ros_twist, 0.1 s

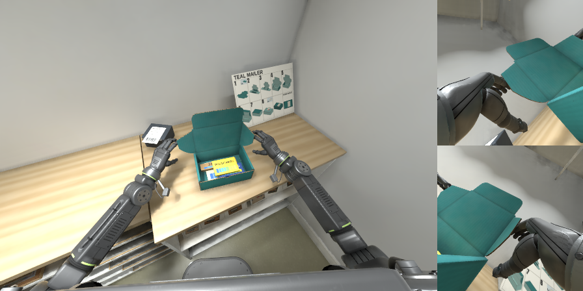R 551 -173 981, 69 55 -47, 37 29 88, 70, tips 13 -2 105, 17 81 105, 3 81 105, -11 81 102, -23 80 90. L 523 149 981, 78 -41 -47, -42 21 -88, 71, tips 12 2 104, 18 -81 105, 3 -81 105, -11 -81 102, -23 -80 90. Base. Head -3 48. Camera 131 -4 1444, 67 -3 -74, -5 -100 0

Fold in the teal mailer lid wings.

right_twist: {linear: {x: 0.000, y: 0.000, z: 0.000}, angular: {x: 0.00, y: 0.00, z: 0.00}}
right_gripper: {position: 0.070}
right_thumb: {thumb_x: 0.000, thumb_y: 0.000, thumb_z: 0.000}
right_index: {index_x: 0.000, index_y: 0.000, index_z: 0.000}
right_middle: {middle_x: 0.000, middle_y: 0.000, middle_z: 0.000}
right_ring: {ring_x: 0.000, ring_y: 0.000, ring_z: 0.000}
right_little: {little_x: 0.000, little_y: 0.000, little_z: 0.000}
left_twist: {linear: {x: -0.002, y: 0.000, z: 0.003}, angular: {x: 0.00, y: 0.00, z: 0.00}}
left_gripper: {position: 0.071}
left_thumb: {thumb_x: 0.000, thumb_y: 0.000, thumb_z: 0.000}
left_index: {index_x: 0.000, index_y: 0.000, index_z: 0.000}
left_middle: {middle_x: 0.000, middle_y: 0.000, middle_z: 0.000}
left_ring: {ring_x: 0.000, ring_y: 0.000, ring_z: 0.000}
left_little: {little_x: 0.000, little_y: 0.000, little_z: 0.000}
cmd_vel: {linear: {x: 0.000, y: 0.000}, angular: {z: 0.00}}
head: {pan: 0.00, tilt: 0.00}
